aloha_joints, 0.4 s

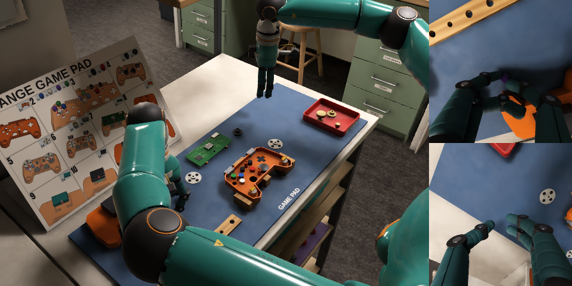R joints 125 64 -91 66 -72 91 80, 629 -285 102, 0 0 -100, -61 79 0, 19, tips 0 -19 146, 12 18 147, -12 17 147. L joints 121 52 -90 72 -70 90 108, 581 153 31, -15 1 -99, 46 89 -6, 0, tips 0 17 137, 12 -7 146, -12 22 97. Torso joints 380. Base. Camera 147 525 720, 47 -58 -66, -78 -63 0
[2.112, 0.900, -1.569, 1.264, -1.228, 1.567, 1.877, 0.00, 0.000, 0.017, 0.137, 0.012, -0.007, 0.146, -0.012, 0.022, 0.097, 2.189, 1.120, -1.593, 1.146, -1.265, 1.588, 1.391, 0.15, 0.000, -0.019, 0.146, 0.012, 0.018, 0.147, -0.012, 0.017, 0.147, 0.380, 0.000, 0.000, 0.000]

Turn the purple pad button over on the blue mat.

[2.030, 1.100, -1.472, 1.499, -1.229, 1.338, 1.772, 0.00, 0.000, 0.020, 0.138, 0.012, -0.007, 0.147, -0.012, 0.021, 0.097, 2.189, 1.120, -1.593, 1.146, -1.266, 1.588, 1.391, 0.16, 0.000, -0.019, 0.146, 0.012, 0.018, 0.147, -0.012, 0.017, 0.147, 0.380, 0.000, 0.000, 0.000]
